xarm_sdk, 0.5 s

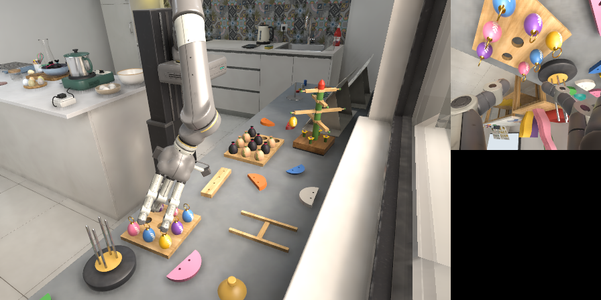R 327 -578 944, -42 -32 -85, 59 -81 1, 54, tips 0 -40 176, 30 124 157, 0 37 178, -30 122 159. Base. Camera 840 -1044 1451, -45 76 -48, 87 49 -3
arm.set_servo_cartesian([326.6, -577.5, 943.8, 179.1, 31.7, 35.3])
arm.set_gripper_position(300)
arm.move_thumb(0.0, -39.7, 175.6)
arm.move_index(30.3, 124.4, 157.2)
arm.move_middle(0.0, 37.4, 177.9)
arm.move_ring(-30.3, 122.3, 159.2)
base.move(0.0, 0.0, 0.0)

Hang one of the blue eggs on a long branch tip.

arm.set_servo_cartesian([319.1, -615.0, 903.8, 180.0, 32.9, 39.5])
arm.set_gripper_position(302)
arm.move_thumb(0.0, -39.9, 175.7)
arm.move_index(30.3, 123.9, 157.5)
arm.move_middle(0.0, 37.7, 177.8)
arm.move_ring(-30.3, 125.3, 156.3)
base.move(-0.1, 0.0, 0.0)
